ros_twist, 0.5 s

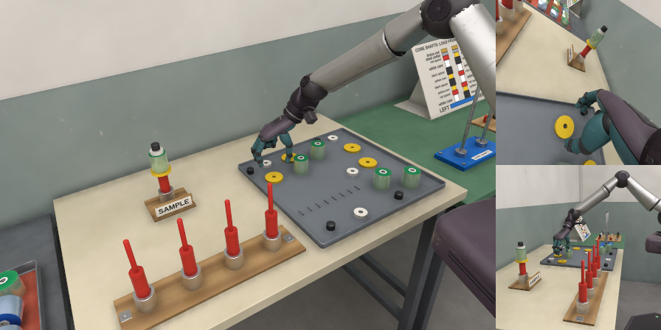R 561 371 71, 1 0 -100, 17 99 0, 62, tips 15 8 124, 24 85 125, 6 85 125, -10 40 66, -21 39 60. Base. Camera -308 597 628, 83 -14 -53, -21 -97 -7

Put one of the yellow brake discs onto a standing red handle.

twist: {linear: {x: 0.000, y: -0.001, z: -0.015}, angular: {x: 0.00, y: 0.00, z: 0.00}}
gripper: {position: 0.062}
thumb: {thumb_x: 0.000, thumb_y: 0.000, thumb_z: 0.000}
index: {index_x: 0.000, index_y: 0.000, index_z: 0.000}
middle: {middle_x: 0.000, middle_y: 0.000, middle_z: 0.000}
ring: {ring_x: 0.000, ring_y: 0.000, ring_z: 0.000}
little: {little_x: 0.000, little_y: 0.000, little_z: 0.000}
cmd_vel: {linear: {x: 0.000, y: 0.000}, angular: {z: 0.000}}
